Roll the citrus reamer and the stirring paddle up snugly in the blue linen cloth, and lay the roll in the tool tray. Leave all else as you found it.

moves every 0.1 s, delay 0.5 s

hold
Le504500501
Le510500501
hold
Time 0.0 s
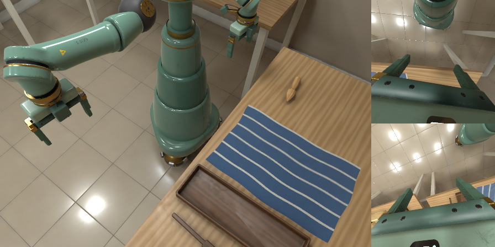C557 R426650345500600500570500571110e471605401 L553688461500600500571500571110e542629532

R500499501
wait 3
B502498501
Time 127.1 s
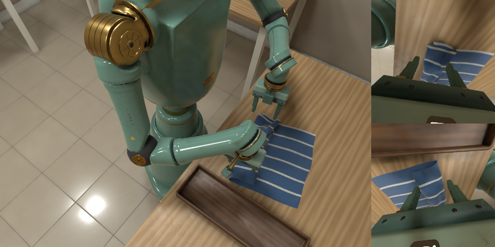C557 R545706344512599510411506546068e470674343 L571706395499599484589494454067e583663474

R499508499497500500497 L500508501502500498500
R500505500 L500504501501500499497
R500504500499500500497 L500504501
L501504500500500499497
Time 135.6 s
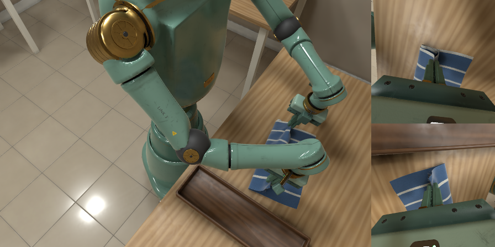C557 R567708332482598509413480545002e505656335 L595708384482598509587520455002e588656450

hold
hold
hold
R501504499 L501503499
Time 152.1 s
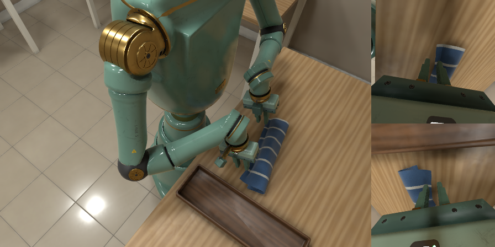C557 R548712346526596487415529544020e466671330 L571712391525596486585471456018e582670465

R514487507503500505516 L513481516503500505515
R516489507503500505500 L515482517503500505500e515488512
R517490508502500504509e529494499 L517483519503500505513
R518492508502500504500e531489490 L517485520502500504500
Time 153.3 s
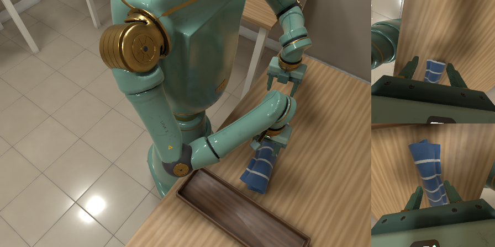C557 R564697354507600497411508545062e496668331 L586691410506600496588493454083e595658479

R503500501501500501500 L504499504
R502500500 L502499502
hold
L499500501500500501500
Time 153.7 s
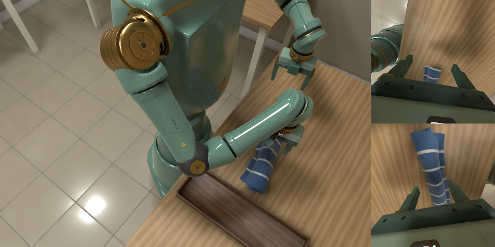C557 R571698356501600499411501545080e506662329 L593689417500600499589499454109e598652487

L499500500
R499500500
hold
hold
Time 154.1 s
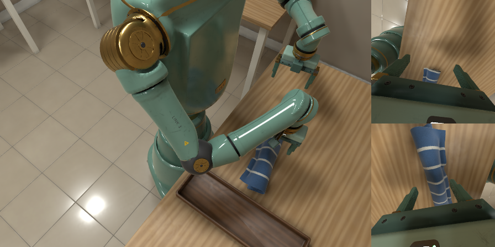C557 R573698357500600500411499545080e508661330 L594689419500600500589500454110e598650489

R500502501
R500505503
R500509505
R500513505
R500518505
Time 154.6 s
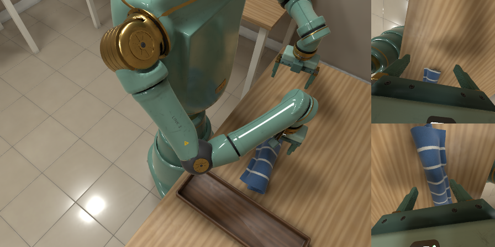C557 R573698357500600500411500546080e508661330 L594689419499600500589501454110e598650489

R500521505
R500523504
R500523502
R500521501
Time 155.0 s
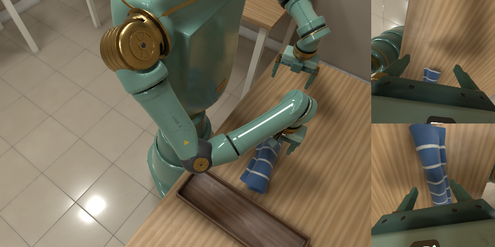C557 R573700358500600500411500546080e508662331 L594689419499600500589501454110e598650489

R499518501
R499513500
R500508500
R500504500
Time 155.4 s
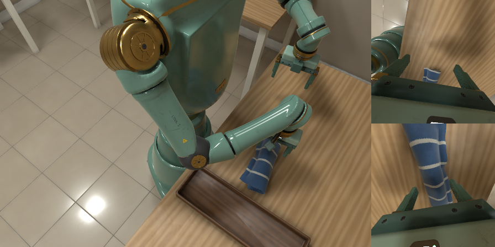C557 R573709360500600500411499546080e506665335 L594689419499600500589501454110e598650489

hold
hold
R499499500500500500497
hold
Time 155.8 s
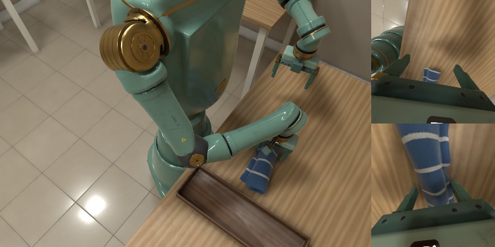C557 R573716360500600500411500545080e505666337 L594689419499600500589501454110e598650489

R500499500500500500497
R500500500
R500500500500500500497
hold
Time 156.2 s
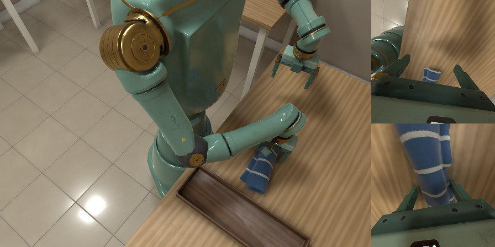C557 R573718360500600500411500546080e505666337 L594689419499600500589501454110e598650489

R500499500500500500497
hold
hold
R499500500500500500497
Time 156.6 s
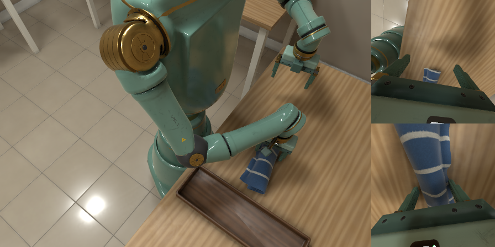C557 R573717360500600500411500546074e505666337 L594689419499600500589501454110e598650489

hold
R500500500500500500497
hold
R500499500500500500497
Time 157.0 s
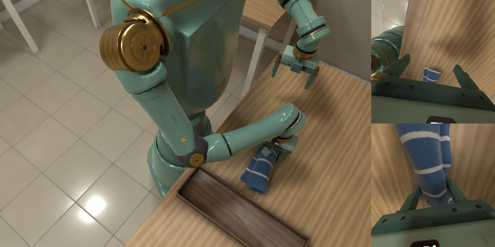C557 R573717360500600500411500546068e505666337 L594689419499600500589501454110e598650489

hold
R499500500500500499497
hold
R500500500500500500497
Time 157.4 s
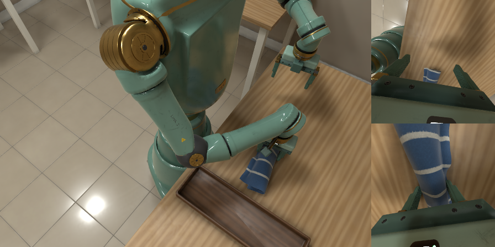C557 R573718360500600500411500546062e505666337 L594689419499600500589501454110e598650489

hold
R500499500
hold
R499500500500500500497
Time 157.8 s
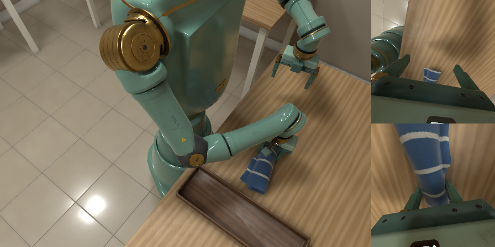C557 R573717360500600500411500546056e504666337 L594689419499600500589501454110e598650489

hold
R500500500500500500497
hold
R500499500500500500497
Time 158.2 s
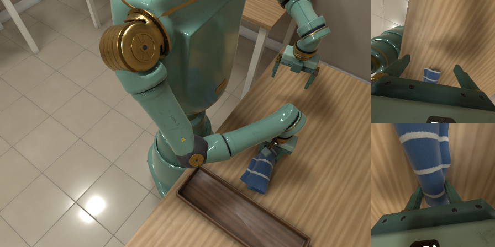C557 R573717360500600500411500546053e504666337 L594689419499600500589501454110e598650489

hold
hold
hold
hold
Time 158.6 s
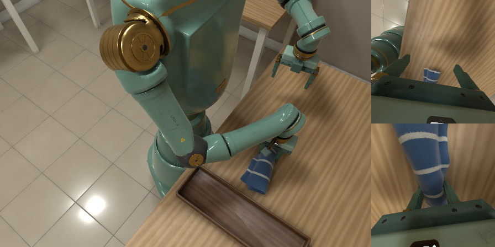C557 R573718360500600500411500546047e504666337 L594689419499600500589501454110e598650489

hold
R499498500
R499495500
R500492500
R500490500
R500487501
R499485501
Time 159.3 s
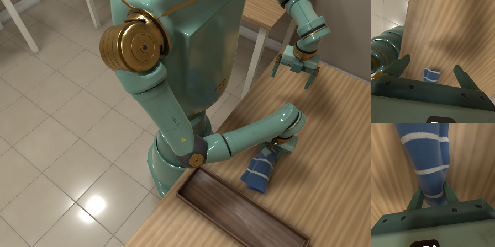C557 R573717360500600500411500546046e504666337 L594689419499600500589501454110e598650489

R499484500500500500497
R500484499e503498500
R500489500
R500496501
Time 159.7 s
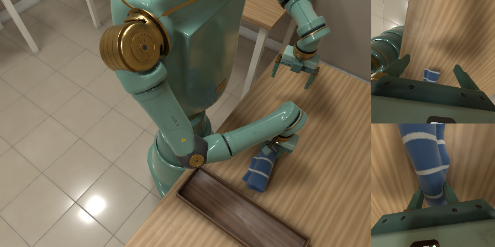C557 R573715360500600500411500546046e505666336 L594689419499600500589501454110e598650489

hold
hold
hold
hold
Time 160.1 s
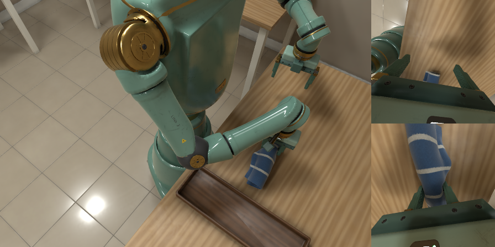C557 R573708360500600500411500546044e505665335 L594689419499600500589501454110e598650489

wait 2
R499498500500501500500
R499496500500502500500
R500494500500504500500
R500492499500506500500
R499489498500508500500
R498487497500511500500
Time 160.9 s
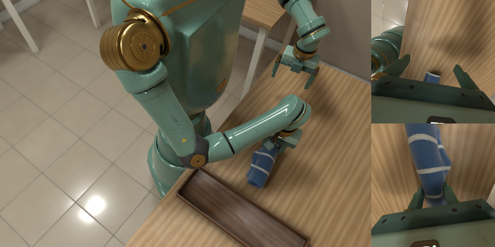C557 R573707360500600500411500546044e506665336 L594689419499600500589501454110e598650489

R497485494500513500500
R495484492500515500500
R494485490500516500500e500491482
R492486488500516501500e499486476
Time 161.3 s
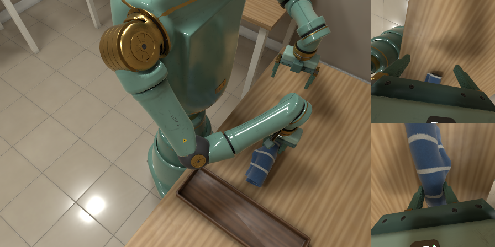C557 R573705360500600500414500550044e506665335 L594689419499600500589501454110e598650489

R491487486500516501500
R491488485500516500500
R490490484500516500500
R490490481500516500500
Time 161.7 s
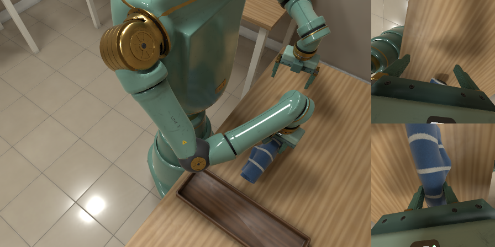C557 R572699358501600500424500565044e506663332 L594689419499600500589501454110e598650489

R489492479500516500500
R488492478500516500500
R486494477500516501497
R486495477501516501500e483495486
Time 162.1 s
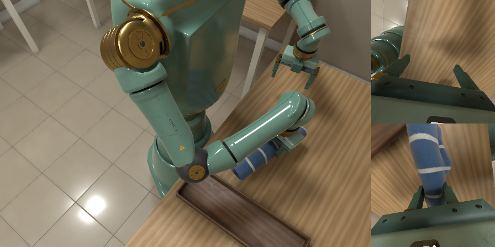C557 R568694352500600500442500582043e504658323 L594689419499600500589501454110e598650489

R486496477500516500500
R485497477500516500500
R485498476500516500500
R485499475500516500500
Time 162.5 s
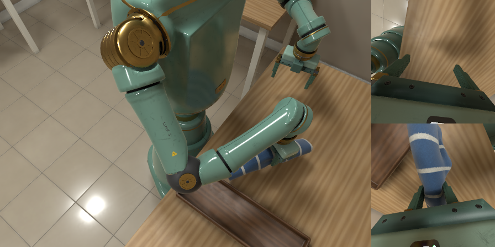C557 R563691343501600500463501593043e499654315 L594689419499600500589501454110e598650489

R486500475500516500500
R486501475500516501500e480497493
R485502475500517501500
R485503477500517500500
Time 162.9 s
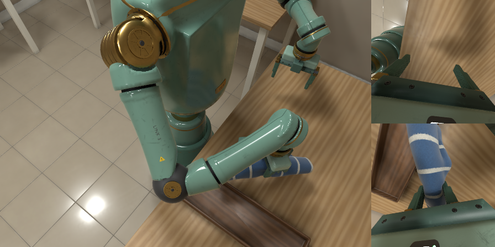C557 R557689334500600500486500599043e492652309 L594689419499600500589501454110e598650490

R486503477499516500500
R486503478499516500500
R487504480500516500500
R488505482500515500500e484500499
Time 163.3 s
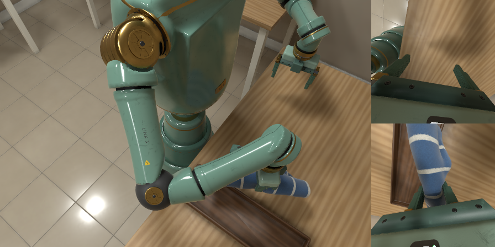C557 R551689323500600500510500600043e483649304 L594689419499600500589501454110e598650490

R489505484500513500500
R491504487500512500500
R493503491500510500500
R495503494500507500500
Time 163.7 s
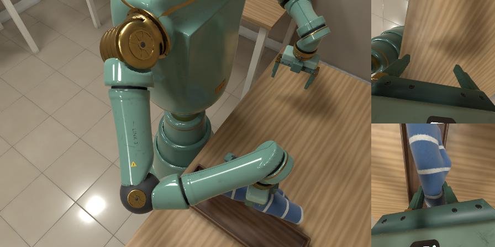C557 R545691313500600500534500594043e475648302 L594689419499600500589501454110e598650490

R496502496499505500500
R498501497
R499500499500501500500
hold
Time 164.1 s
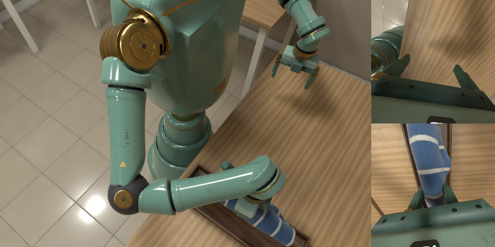C557 R540693306500600500552500586043e469647302 L594689419499600500589501454110e598650489

hold
hold
hold
hold
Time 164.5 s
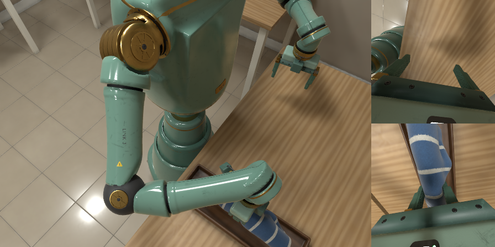C557 R539694304500600499559500581043e467647301 L594689419499600500589501454110e598650489

R500501500
R499503500499500499500
R499507500498500498500
R499510500498500497500
R499513500498500496500
R499514500497500495500
R499515500497500495500
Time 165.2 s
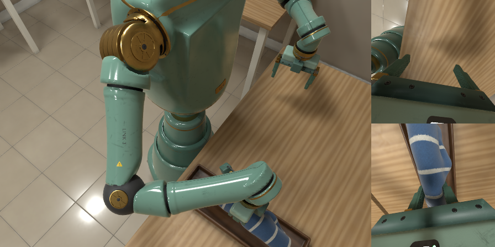C557 R539694304500600500559500581043e467647302 L594689419499600500589501454110e598650489

R499514500497500496500e491511510
R499513500497500496500
R499512500497500496500
R499510500
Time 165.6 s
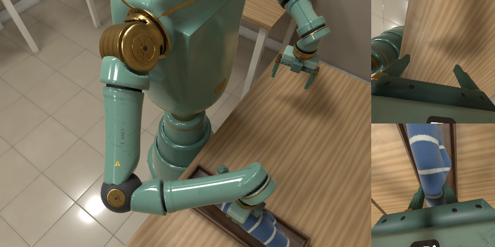C557 R539699304504600497559500581043e464649304 L594689419499600500589501454110e598650489

R499509500498500499500
R500508501499500499500
R501509502
R502509503501500500500
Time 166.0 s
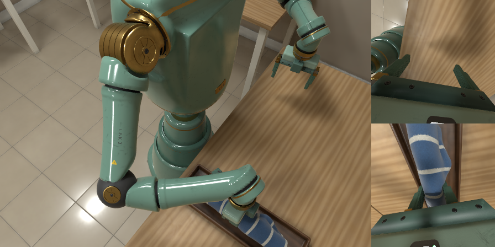C557 R538705304510599493559500581043e461653307 L594689419499600500589501454110e598651489

R502508504501500502500
R504506505501500502500
R504505506501500502500
R504505506501500502500
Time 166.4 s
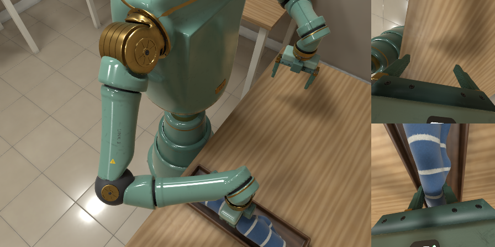C557 R538709304513599491559500581043e459655309 L594689419499600500589501454110e598650489

R503504505501501502500
R502503504502501501500
R501502502502500501500
R500502501
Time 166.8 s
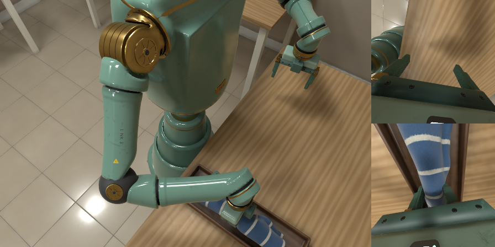C557 R539713305511599492559500581043e461657311 L594689419499600500589501454110e598650489

hold
hold
R499502500500500500510
R499501500500500500521
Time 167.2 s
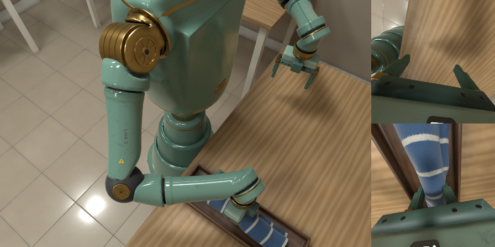C557 R541714308508599494559500580042e464658311 L594689419499600500589501454110e598650489

R498500499
hold
R499498499
R499497500
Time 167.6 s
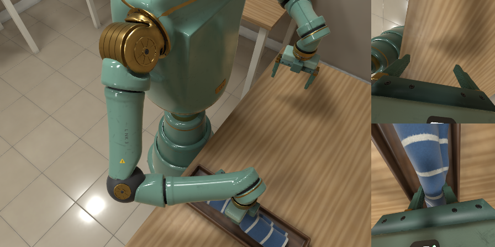C557 R541715308508600495559500581042e465658311 L594689419499600500589501454110e598650489

R500493500
R500490500500500500506
R500486500
R499482500500500500511
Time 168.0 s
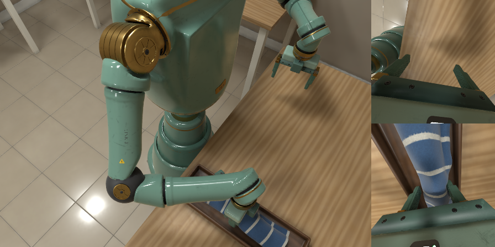C557 R541715307508600495559500581063e464658311 L594689419499600500589501454110e598650489

R498478501
R497478501
R498485501
hold
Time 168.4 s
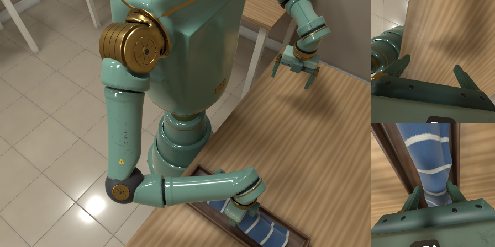C557 R541712307508600495559500581069e464657310 L594689419499600500589501454110e598650489

R500499500
hold
hold
hold
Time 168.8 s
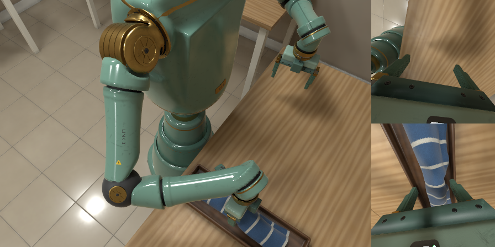C557 R540704308508600495559500581080e463654307 L594689419499600500589501454110e598650489

R499496500500500501504
R498490500500500501505
R496482498501500501500
R493477497501500501504
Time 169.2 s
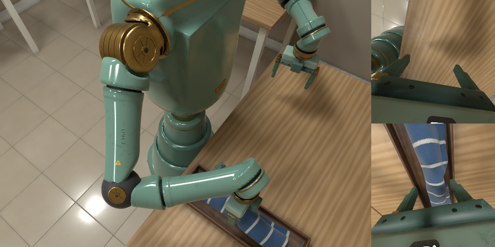C557 R540702308508600495559500581080e464653307 L594689419499600500589501454110e598650489

R488474494501500501500
R484473492501500501504
R481474490501500502500e485481489
R478475488501500502504
R476477487
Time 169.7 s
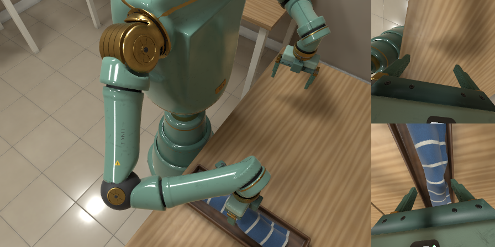C557 R539698307507600495559500581085e464651305 L594689419499600500589501454110e598650489

R474478486501500501504
R472480486502500502500
R472482486502500502504
R472484486501500502500
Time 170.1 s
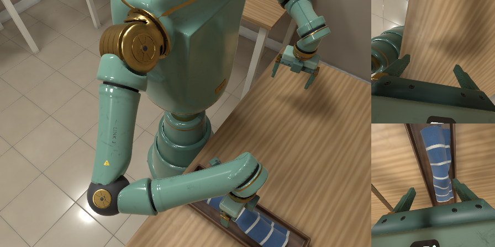C557 R533687304505600496559500581093e459643300 L594689419499600500589501454110e598651489

R472487487501500502503
R474490489e476476503
R477493490501500501500
R483496493
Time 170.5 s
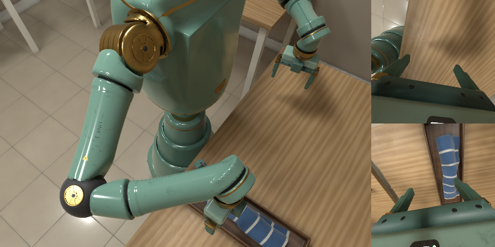C557 R522678298503600498559500581101e449633297 L594689419499600500589501454110e598651489

R489498496500500501500
hold
R498500500
hold
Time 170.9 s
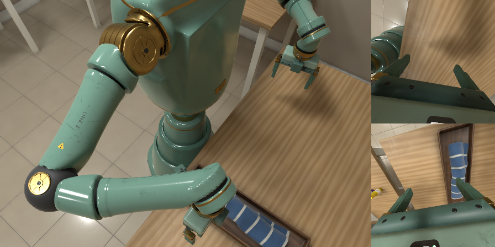C557 R511672293502600499559500581108e438621297 L594689419499600500589501454110e598650489

hold
hold
hold
hold
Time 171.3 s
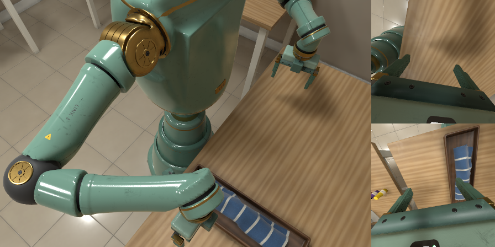C557 R506671291501600500559500581108e433615298 L594689419499600500589501454110e598650489

hold
hold
hold
hold
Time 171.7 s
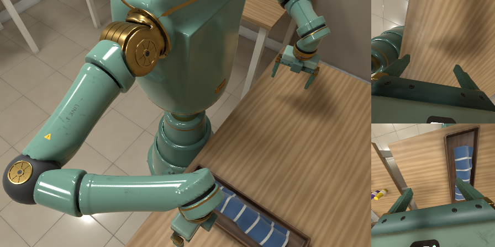C557 R505672291500600500559500581108e433615298 L594689419499600500589501454110e598650489

hold
hold
hold
hold
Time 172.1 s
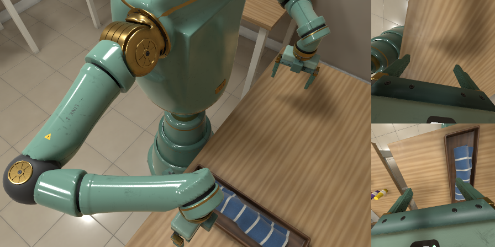C557 R505672291500600500559500581108e433615298 L594689419499600500589501454110e598650489

done
